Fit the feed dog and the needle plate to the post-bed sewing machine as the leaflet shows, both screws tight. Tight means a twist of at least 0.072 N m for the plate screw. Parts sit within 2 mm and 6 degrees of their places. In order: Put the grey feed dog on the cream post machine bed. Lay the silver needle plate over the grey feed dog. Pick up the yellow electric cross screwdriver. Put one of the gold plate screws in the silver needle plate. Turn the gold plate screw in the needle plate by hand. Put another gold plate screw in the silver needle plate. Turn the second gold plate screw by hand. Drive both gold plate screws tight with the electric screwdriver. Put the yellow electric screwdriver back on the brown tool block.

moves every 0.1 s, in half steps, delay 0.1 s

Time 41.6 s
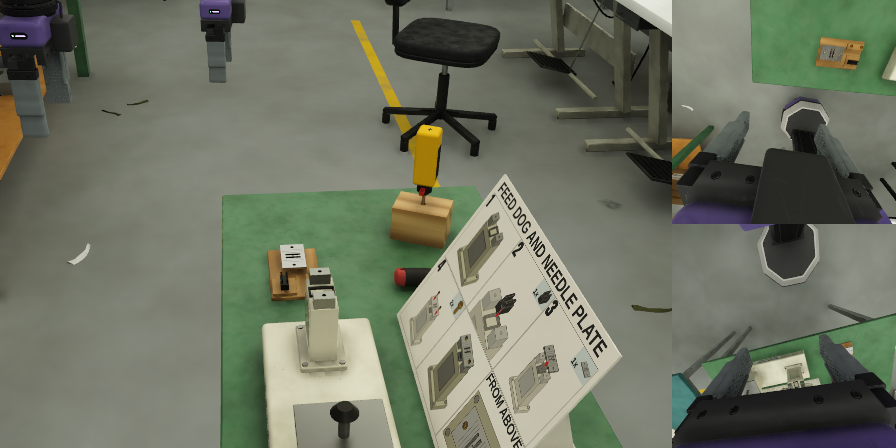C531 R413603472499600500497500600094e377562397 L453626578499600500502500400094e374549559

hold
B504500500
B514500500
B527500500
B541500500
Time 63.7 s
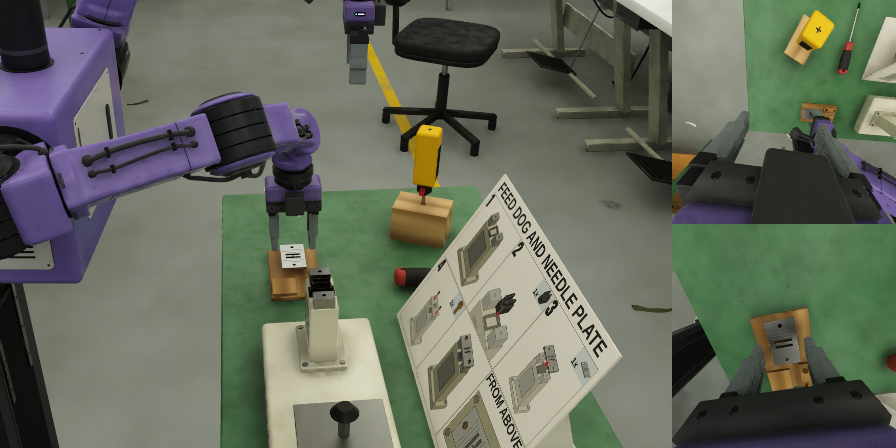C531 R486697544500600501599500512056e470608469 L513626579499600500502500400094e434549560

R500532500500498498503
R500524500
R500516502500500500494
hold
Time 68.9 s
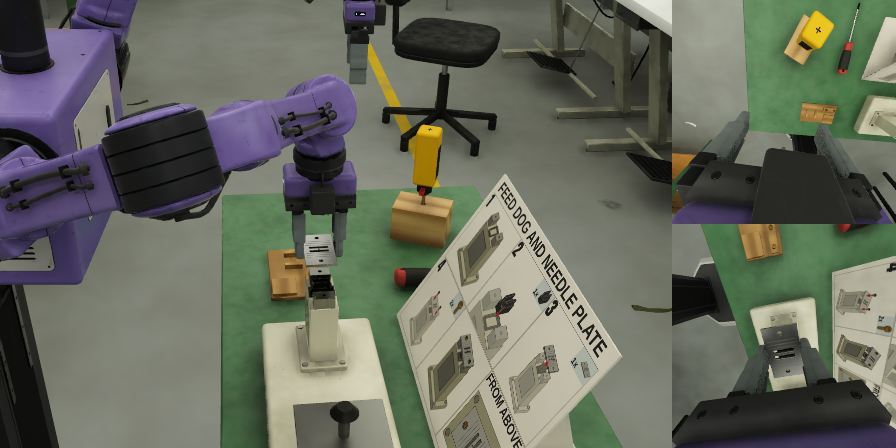C531 R498657477501600502599499512044e461584402 L513626579499600500502500400094e434549560

R504504472
hold
hold
hold
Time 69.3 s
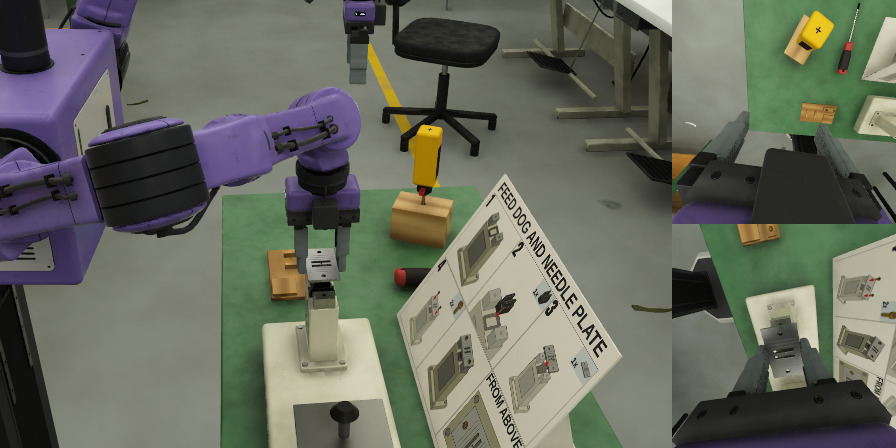C531 R498658472501600502599499512044e459584399 L513626579499600500502500400094e434549560

hold
R500502500
R502504500
R502510502
R502514502
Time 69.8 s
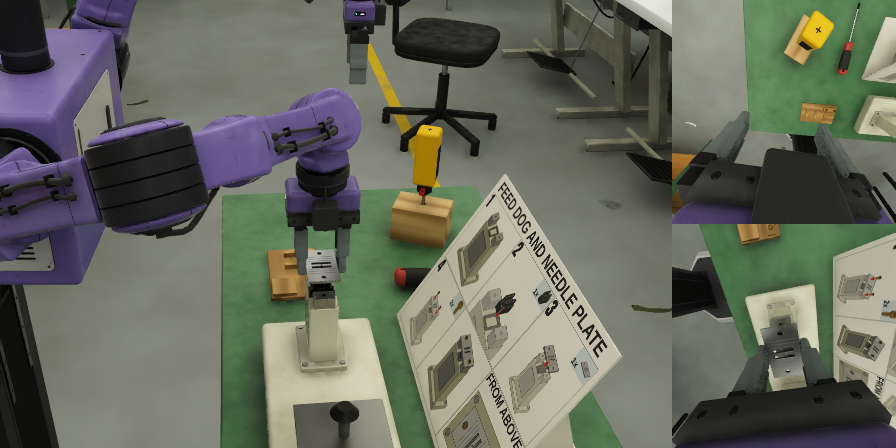C531 R498659472501600502599499512044e459584399 L513626579499600500502500400094e434549560

R502518502498502500500
R500520502
R502520500
R502518500
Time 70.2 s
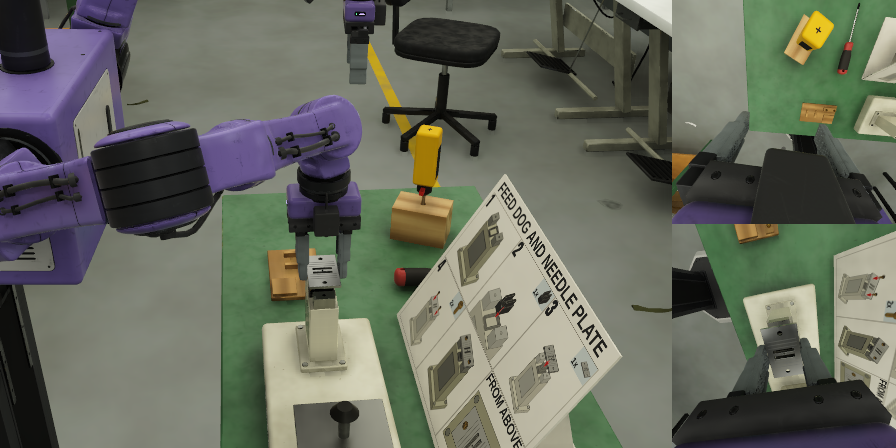C531 R499662473501600501599499511044e461585400 L513626579499600500502500400094e434549560

R502514500
R500510500
hold
hold
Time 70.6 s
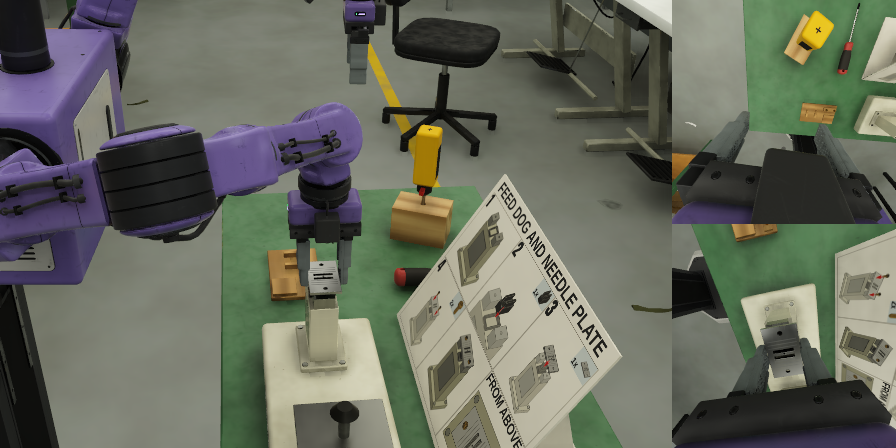C531 R499664473501600501599499511044e461586400 L513626579499600500502500400094e434549560

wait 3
R498502500
hold
R498504500500498500500
hold
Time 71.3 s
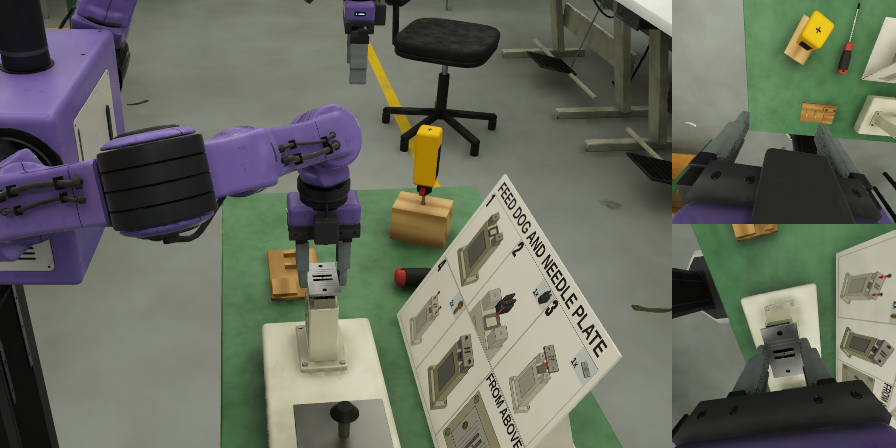C531 R499664473501600501599499511044e461586400 L513626579499600500502500400094e434549560

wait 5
R498500502
hold
R498502502
R498502500
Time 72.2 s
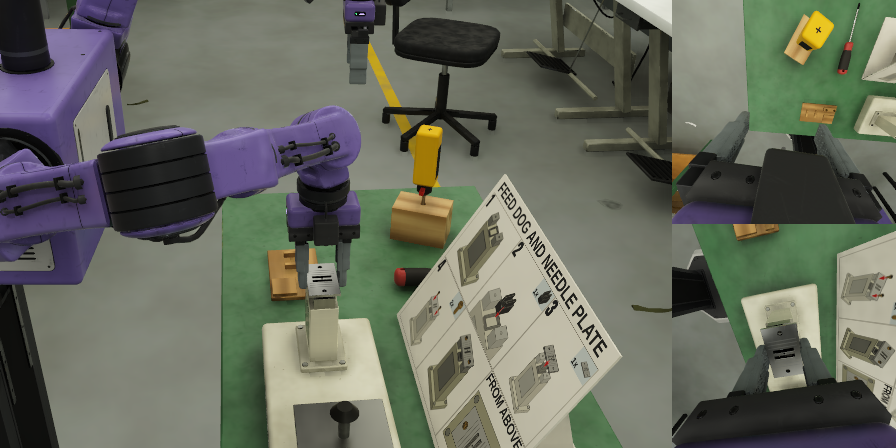C531 R498664473501600501599499512044e461587400 L513626579499600500502500400094e434549560

hold
R500502498
R500502500
R500502500
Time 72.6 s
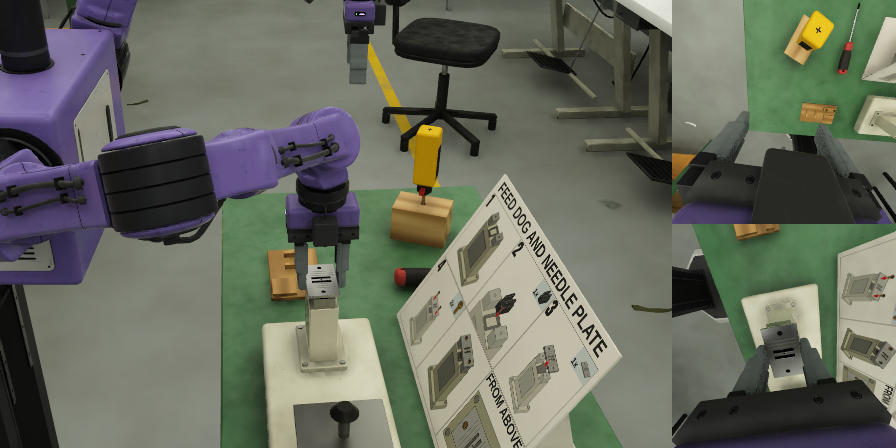C531 R498665473501600501599499512044e461587400 L513626579499600500502500400094e434549560

R500502500
R500502500
R500504500
hold
R500504500
R500500500
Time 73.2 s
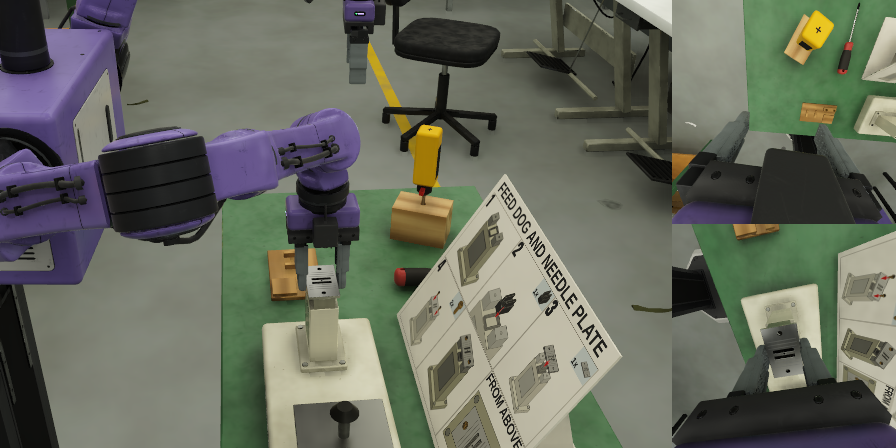C531 R498665473501600501599499512044e461587400 L513626579499600500502500400094e434549560

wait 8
R500502500500500500514
hold
R500502500500500500486
hold
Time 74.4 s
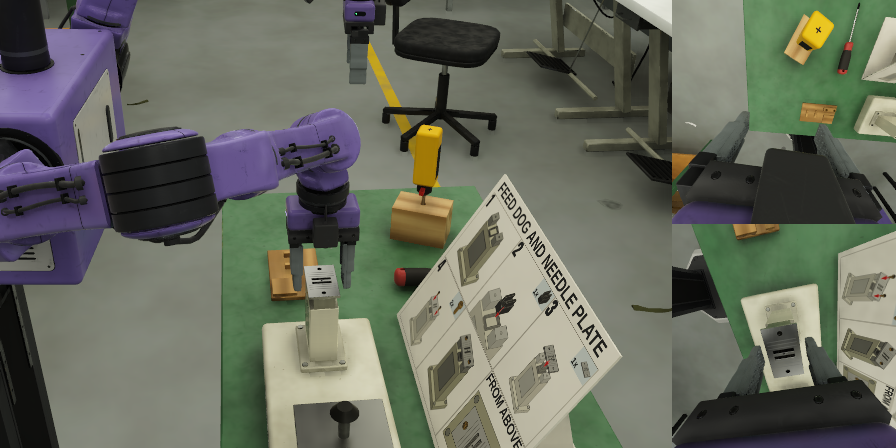C531 R498666473501600501599499512044e462587401 L513626579499600500502500400094e434549560

hold
hold
R500498500500500500506
hold
hold
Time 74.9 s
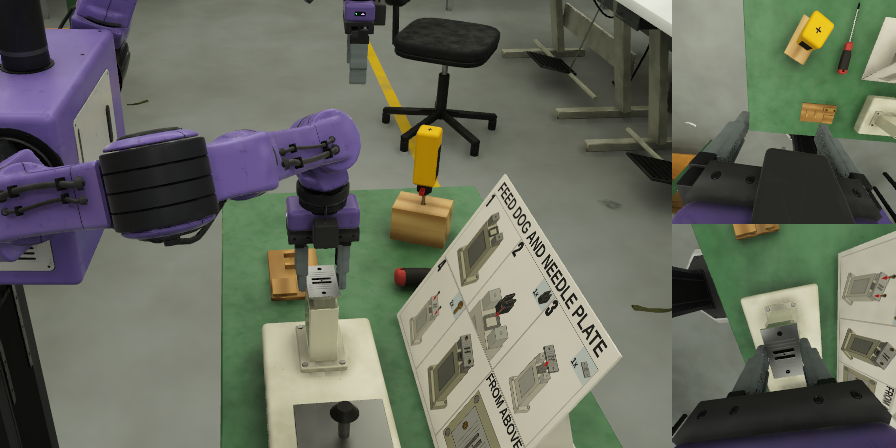C531 R498666473501600501599499512050e462587400 L513626579499600500502500400094e434549560

hold
R498500500500500500506
hold
R500500500500500500506
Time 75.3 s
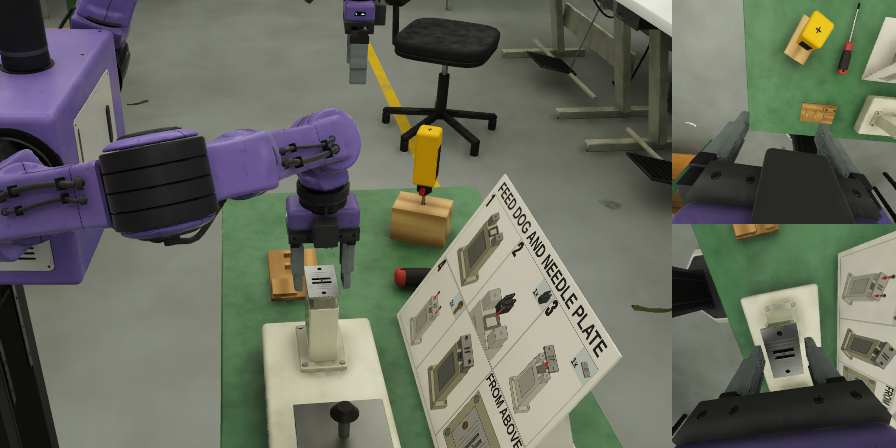C531 R498665473501600501599499512056e461587400 L513626579499600500502500400094e434549560

R500496500
R500490500
R500480500
R500468500
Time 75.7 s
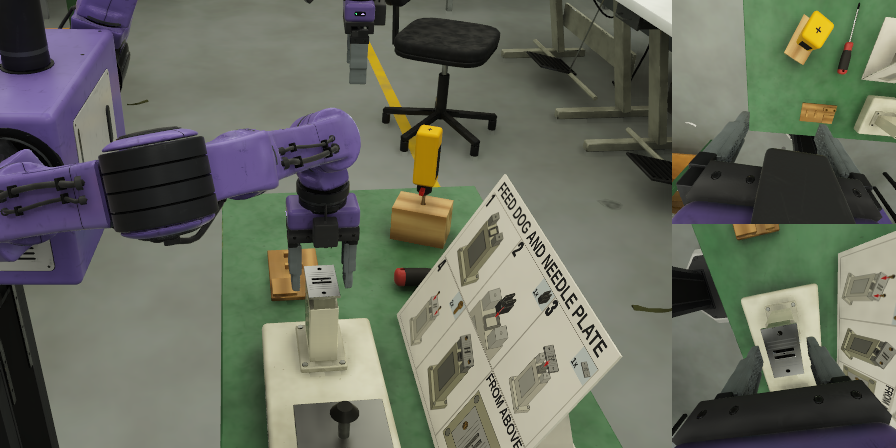C531 R498665473501600501599499512062e461586400 L513626579499600500502500400094e434549560

R500458500
R502452500
R502462500
R500476500
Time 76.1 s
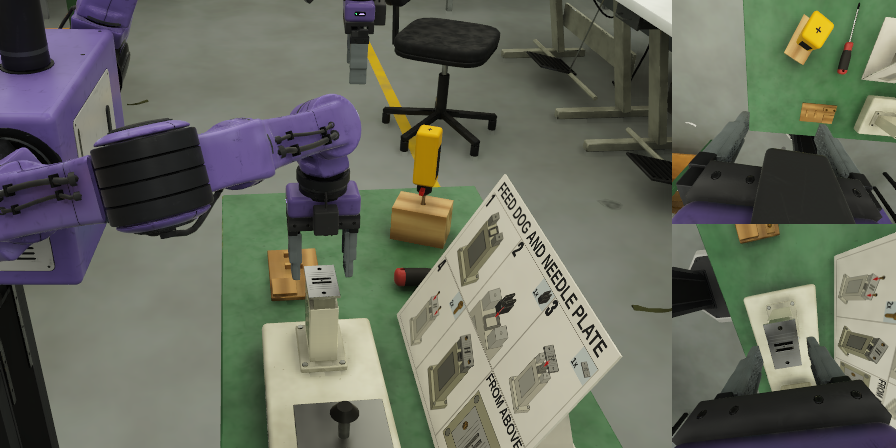C531 R499659473501600501599499512062e460584400 L513626579499600500502500400094e434549560

hold
hold
hold
hold
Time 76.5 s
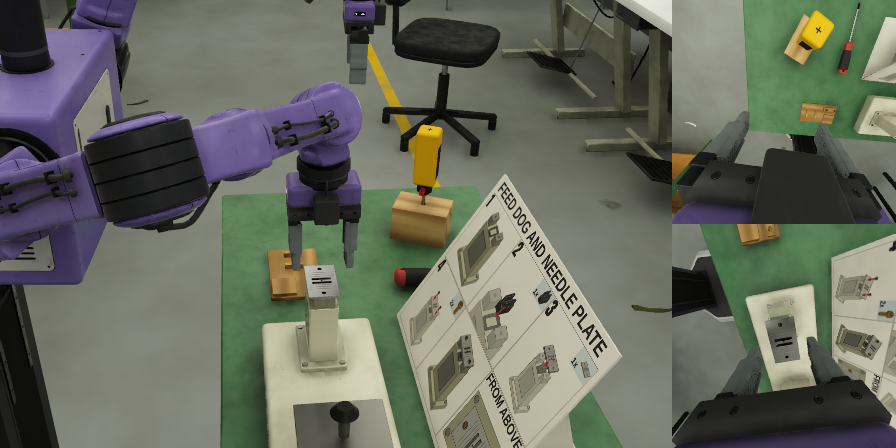C531 R499657473501600501599499512062e459583400 L513626579499600500502500400094e434549560

R496488494500494500500 L508500498500502500500
R493474486500488500500 L516502495500504500494
R487456475500478500500 L528504494500508500500
R482446467500470500500 L539506490500510500496
R474446457500462502500 L545508488500512500500
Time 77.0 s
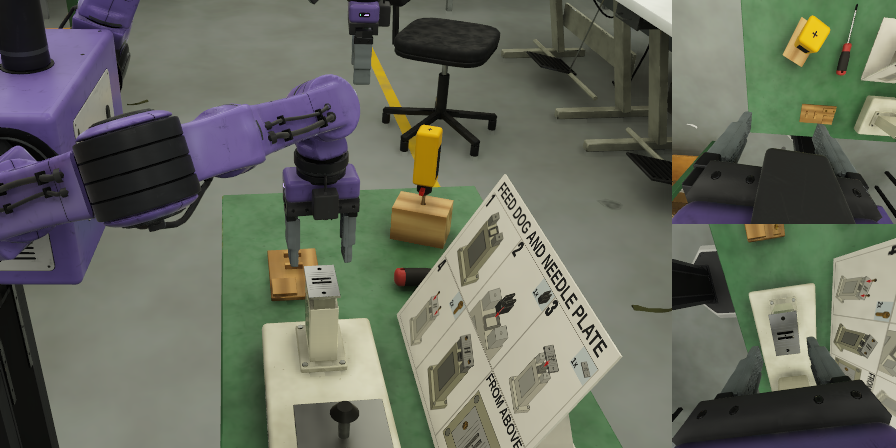C531 R497650469501600501597499523062e456582397 L517627578499600500498500400084e436551561

R469456448500458502500 L549510489500514500495
R463468442500456502500 L551514487500514500500
R461476438500456500500 L551516487500516498495
R462482434500456500500 L551520487500516498500
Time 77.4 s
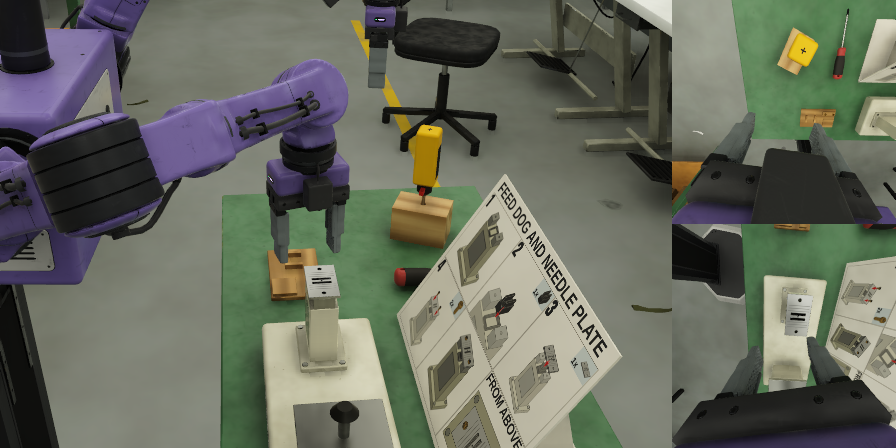C531 R492645462500600502591499542062e448581390 L524629577499600500492500400074e443555562

R460486428500456500500 L551520487500516498496
R458488426498456502500 L551522489500514500500
R456490421498456502500 L551522489500514500495
R456492419498454502500 L549524491500514500500
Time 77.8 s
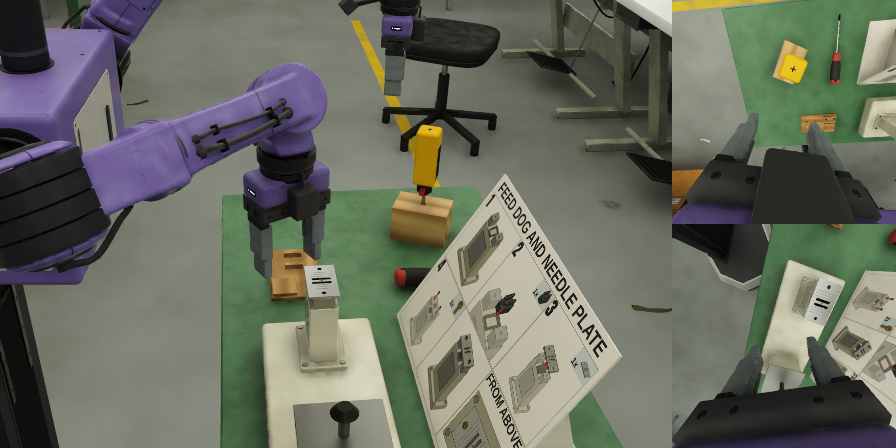C531 R486643451500600502578499562062e439584380 L532632575499600500484500401065e450560563

R456494418500454502500 L546524493500514498500
R455494415500454500500 L544526492500514498500
R451494413498456500500 L544528492500512498500
R449494409498456500500e423590450 L542532492500512500500
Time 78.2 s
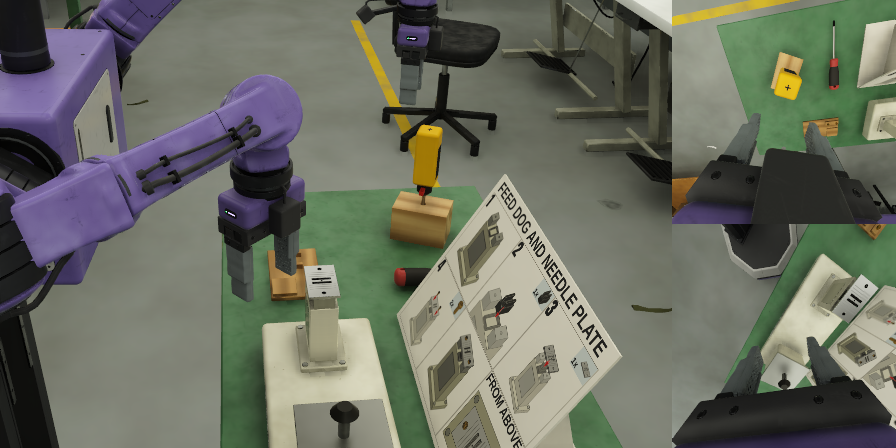C531 R479642438500600502561498579062e426592371 L539636574499600500476500403065e456566563

R447496409498456502500 L542536494500512500500
R449498413498460502500 L538536494500512500500
R452498421498464502500 L534534496500510498500
R461498438498472502500 L526526495500508498500
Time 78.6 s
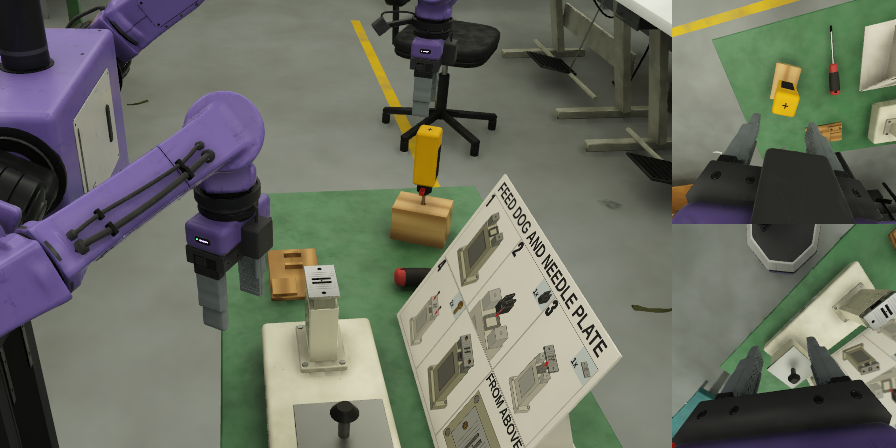C531 R471641424500600502542499591062e415609365 L545641573498600500470500404065e462573564

R473498452498480502500 L518520497500506498500
R484500471498488502500e480532497 L512512499e508514500
R491500483
hold
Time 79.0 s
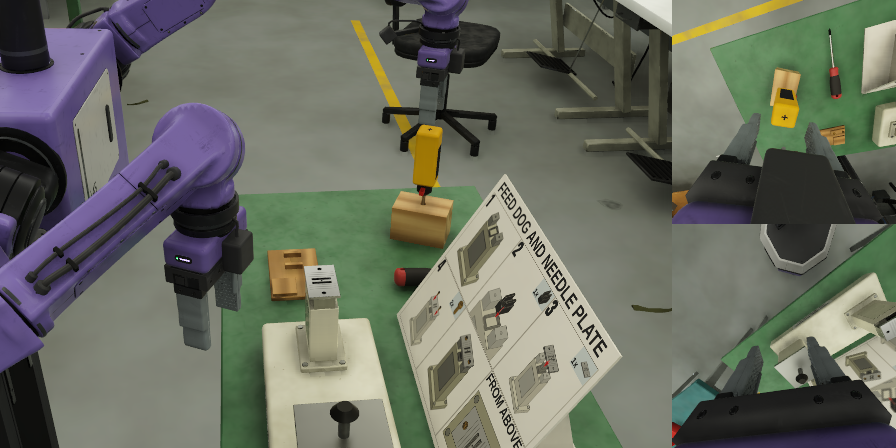C531 R468641418499600501534499594062e411617364 L547644572499600500468500405065e464576564

hold
hold
hold
L498510500500500500503
L498520500500500500496
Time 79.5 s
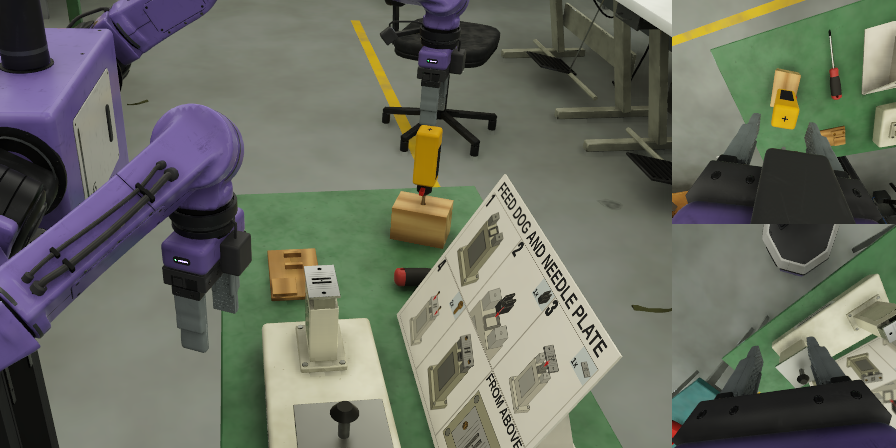C531 R467641418499600501534500594062e410617364 L547644572499600500468500405065e464576564

L498536500
L498550502500500500497
L498560502
L498566502
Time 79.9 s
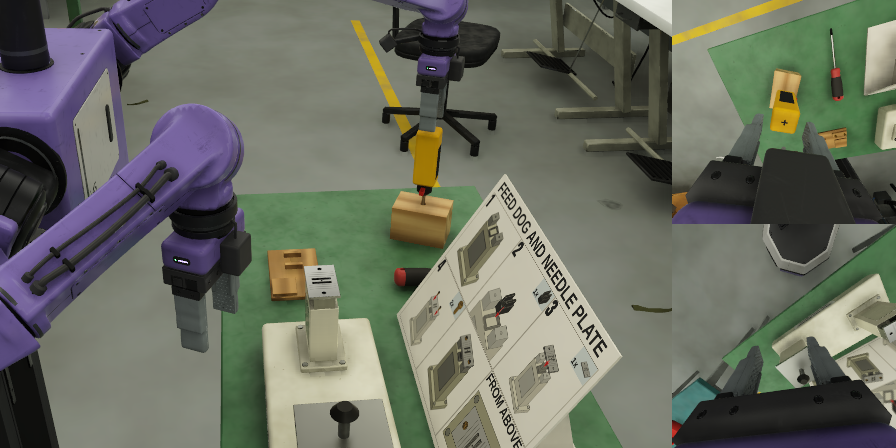C531 R467641418499600501534500594062e410617364 L547649572499600500468500405058e465578564

L498570500
L498572500
L498566500500502500500
L498558500500502500503
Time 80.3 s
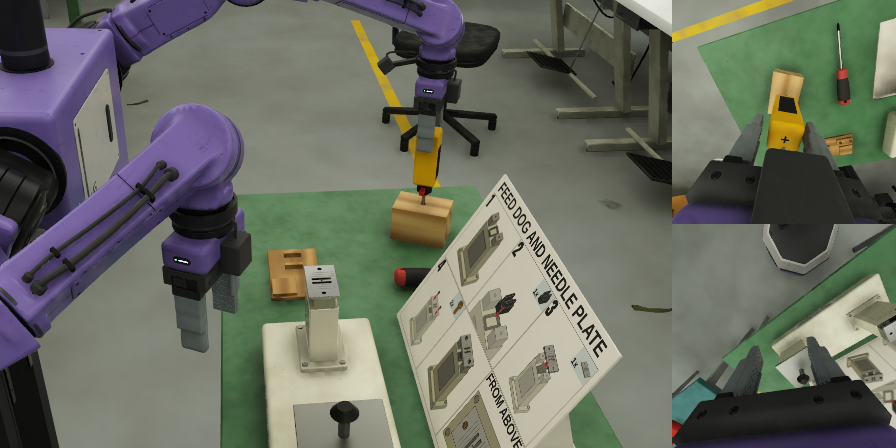C531 R467641418499600501534500594062e410617364 L547660572499600500468500405058e467581564

L498546498
L500532498500500500495
R500500500 L500520498
hold
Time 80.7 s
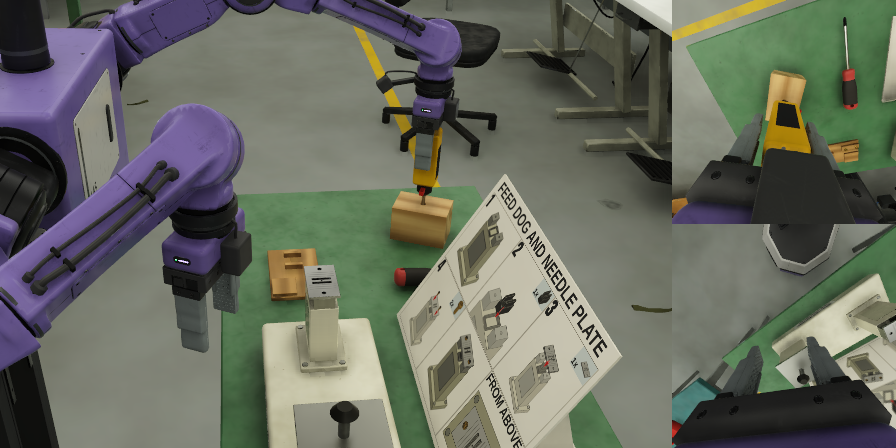C531 R467641418499600501534500594062e410617364 L547667572499600500467500406056e468583564

hold
hold
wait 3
L500500500498500500486
hold
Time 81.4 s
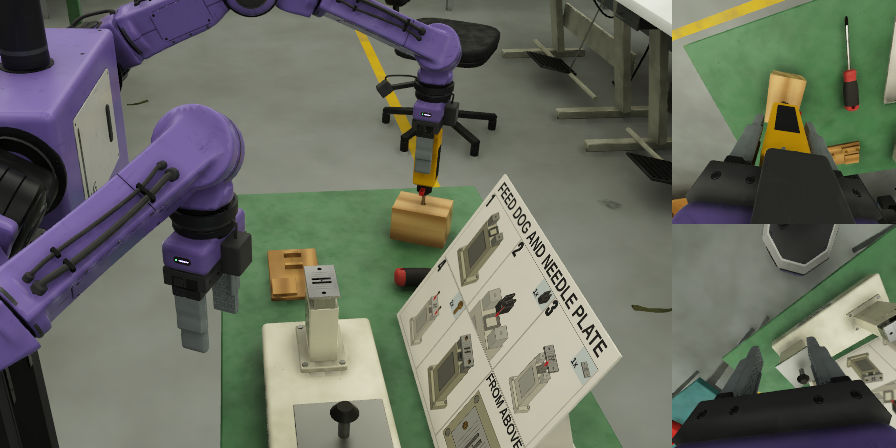C531 R467641418499600501534500594062e411617364 L547668572499600500467500405056e468583564

hold
hold
L500500500500500500490
L500500500500500500490
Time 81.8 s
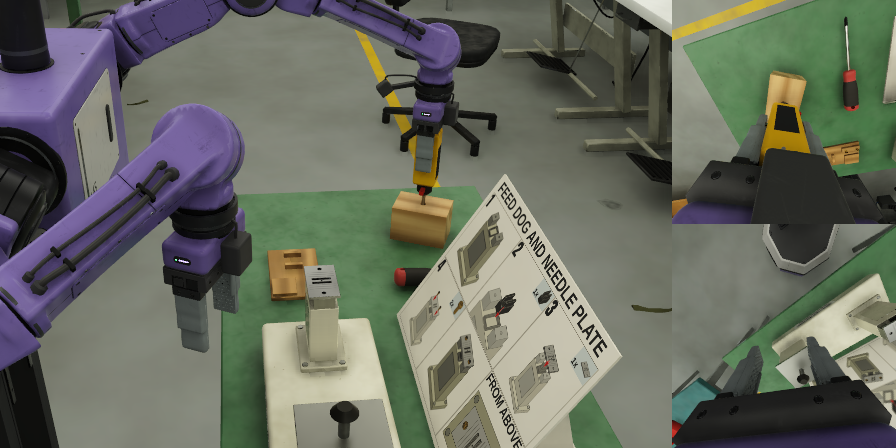C531 R467641418499600501534500594062e411617364 L547668572499600500467499405047e468583564

L500500500500500500490
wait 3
L500498500
L500494500
L500490500
L500486500
L500482500
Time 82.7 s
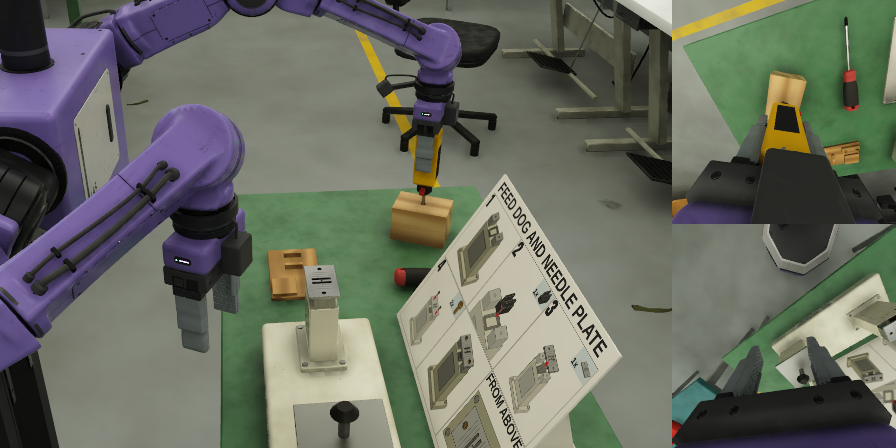C531 R468641418499600501534500594062e410617364 L547667572499600500467499405047e468583564

L498480500
L500480500
L500480500
L500480500
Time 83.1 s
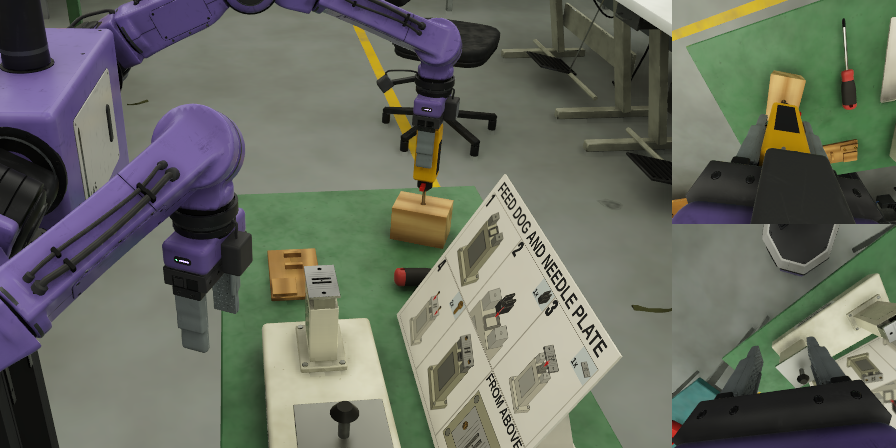C531 R468641418499600501534500594062e411617364 L547665572499600500467499405047e468582564

L500480500
L498480498
L498480498
L498480500
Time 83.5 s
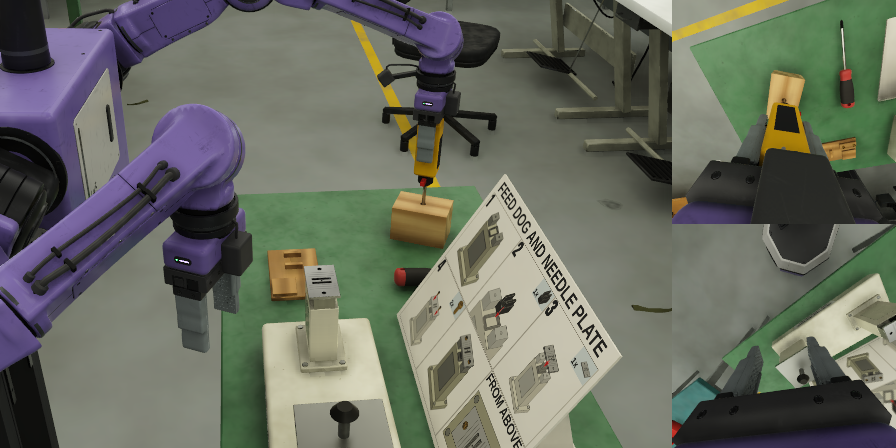C531 R468641418499600501534500594062e411617364 L547662572499600500467499405047e467581564

L500480500
L500480500
L500480500
L500480500
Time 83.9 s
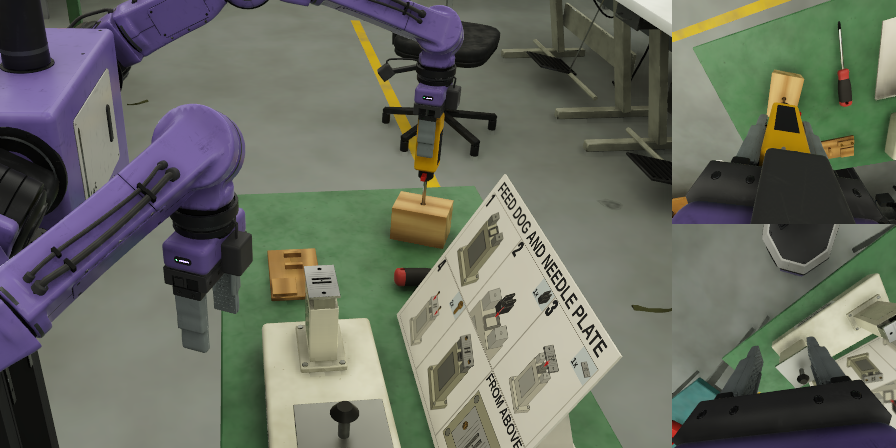C531 R468641418499600501534500594062e411617364 L547660572499600500467499405047e467580564

L500480500
L500480500
L498480500
L500480500
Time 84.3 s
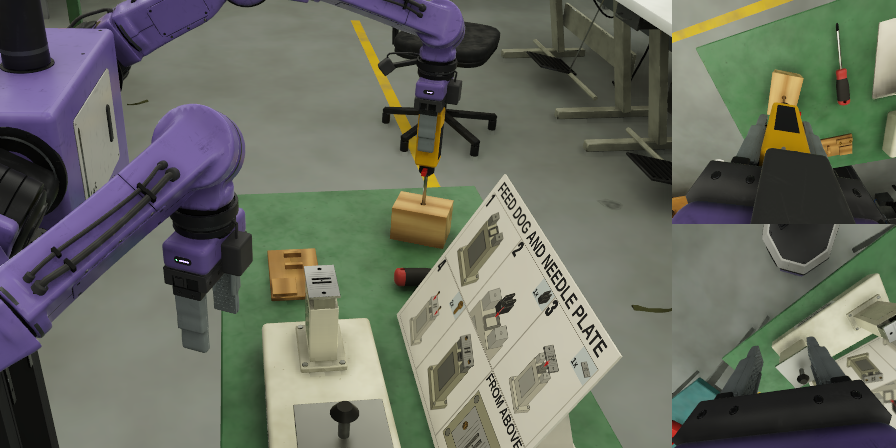C531 R468641418499600501534500594062e411617364 L547657572499600500467499405047e466579564

L500480500
L500480500
L498480500
L498480500
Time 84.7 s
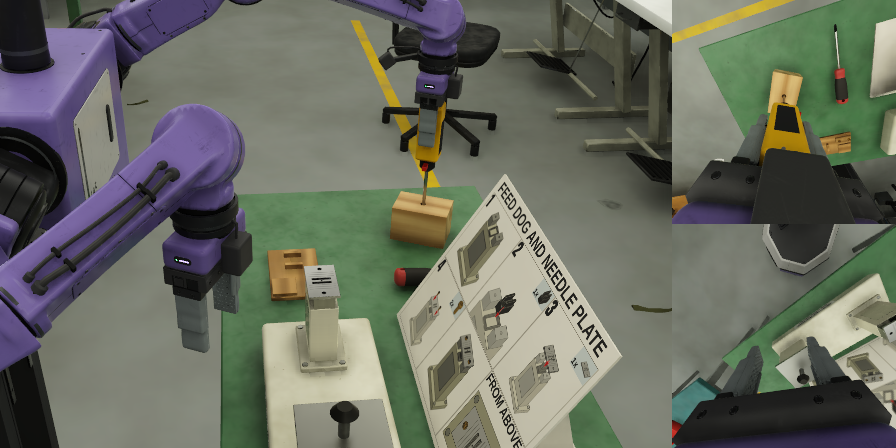C531 R468641418499600501534500594062e411617364 L547654572499600500467499405047e466579564

L498482500
L498482500
L498482500
L498482500
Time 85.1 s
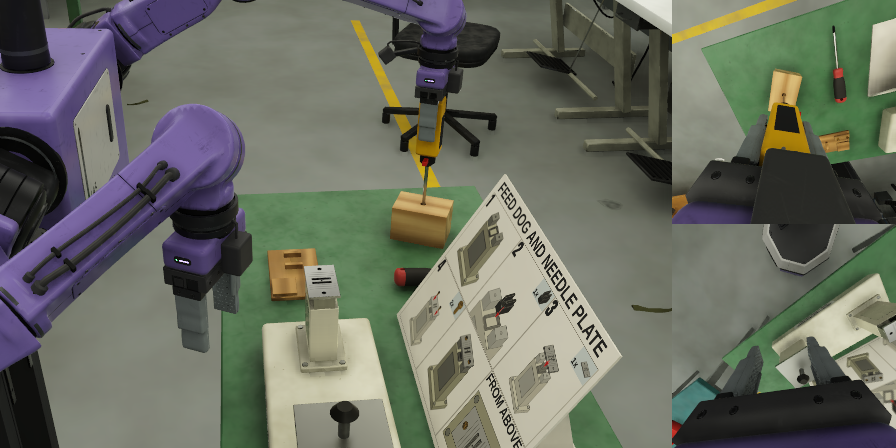C531 R468641418499600501534500594062e411617364 L547652572499600500467499405047e465578565

L498482500
L500480500
L500480500
L500480498
